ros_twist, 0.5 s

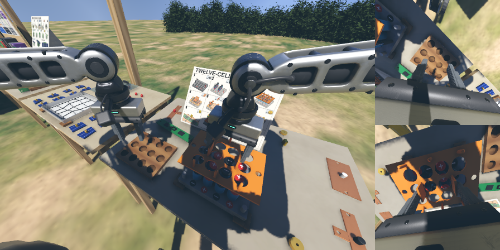R 363 -42 174, 0 0 -100, 32 95 0, 88. L 350 240 182, 0 0 -100, -19 98 0, 50. Base. Head 12 41. Camera 123 17 459, 74 16 -65, 21 -98 0

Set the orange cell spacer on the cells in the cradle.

right_twist: {linear: {x: 0.004, y: -0.004, z: -0.076}, angular: {x: 0.00, y: 0.00, z: 0.00}}
right_gripper: {position: 0.078}
left_twist: {linear: {x: 0.000, y: 0.000, z: 0.000}, angular: {x: 0.00, y: 0.00, z: 0.00}}
left_gripper: {position: 0.050}
cmd_vel: {linear: {x: 0.000, y: 0.000}, angular: {z: 0.000}}
head: {pan: 0.00, tilt: 0.00}
